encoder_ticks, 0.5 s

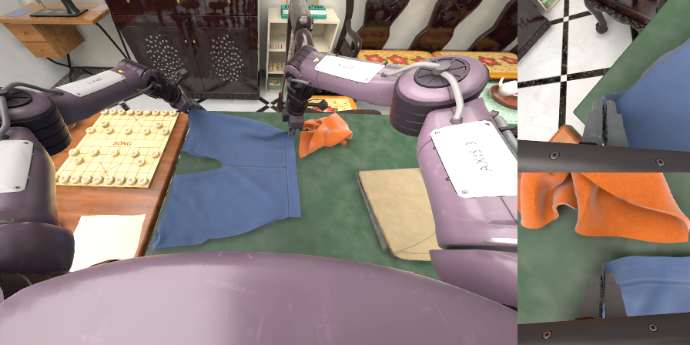R joints 98 9 -118 53 -69 17 44, 649 -108 811, 11 -1 -99, -99 -6 -11, 3. L joints 93 37 -115 50 -32 21 61, 767 300 836, 55 -31 -78, -75 -58 -30, 2. Torso joints 625. Base. Head 2 58. Camera 128 4 1322, 53 2 -85, 4 -100 0
3166,2145,709,2648,1267,2243,2544,3,3104,2472,745,2622,1684,2289,2741,2,625,0,0,2048,2072,2702

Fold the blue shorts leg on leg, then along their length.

3210,2226,756,2806,1239,2194,2611,0,3153,2623,775,2795,1672,2340,2690,1,625,0,0,2048,2073,2702
